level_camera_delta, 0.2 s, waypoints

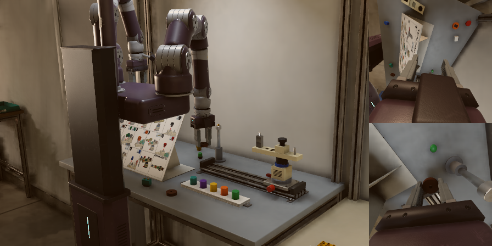R 62 525 1733, 0 100 1, 90 0 43, 39. L -224 301 1931, 0 100 0, 60 0 80, 62. Base. Camera 623, -1 24 97, 100 3 0

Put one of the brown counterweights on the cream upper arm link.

R521485453499503500490 L500500499501502501500 B500501500
